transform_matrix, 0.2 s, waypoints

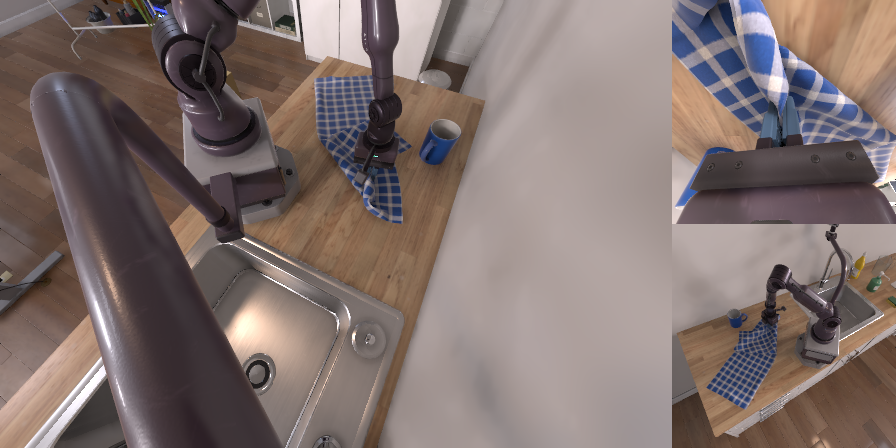R 301 -83 36, 0 0 -100, -85 53 0, 3. Camera 90 -421 506, 14 42 -90, 95 -31 0
matrix: -0.528 -0.849 -0.003 0.301 -0.849 0.528 0.000 -0.083 0.002 0.002 -1.000 0.036; gripper: 0.003

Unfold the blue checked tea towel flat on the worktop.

matrix: -0.529 -0.849 -0.002 0.301 -0.849 0.529 0.000 -0.083 0.001 0.002 -1.000 0.036; gripper: 0.007
